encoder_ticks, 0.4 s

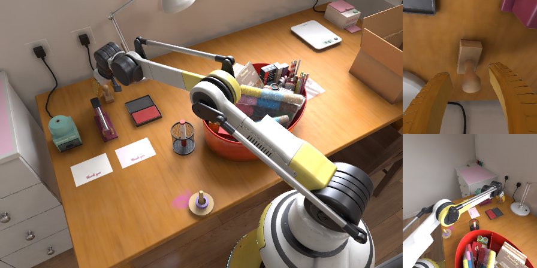R joints 22 73 104 -3 62 7, 876 -352 800, 42 -22 -88, 47 88 0, 55. Torso joints 6. Camera 244 378 1617, 18 -59 -78, -96 -29 0
2296,2884,3226,2010,2755,2128,55,6

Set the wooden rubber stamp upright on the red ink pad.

2296,2884,3225,2011,2755,2128,16,6
